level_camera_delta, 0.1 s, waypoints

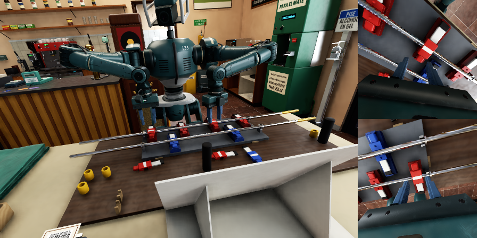R -161 320 675, 0 100 -2, -98 0 -18, 42. L 143 340 698, 0 100 0, 86 0 51, 46. Base. Camera 438, -3 43 90, 100 7 0

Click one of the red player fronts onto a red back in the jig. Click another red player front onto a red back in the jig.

R502492494502500500500 L503499453500462500501 B500500500
